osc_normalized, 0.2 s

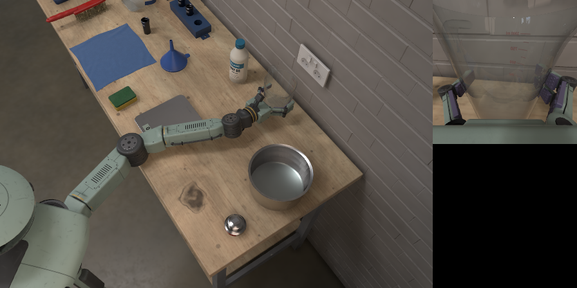R 903 -613 967, 78 -63 -9, -63 -78 0, 111. Camera -87 -581 2198, 51 11 -86, 21 -98 -1

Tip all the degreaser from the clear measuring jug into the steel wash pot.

[0.006, -0.006, -0.046, 0.000, 0.000, 0.000, -0.62]
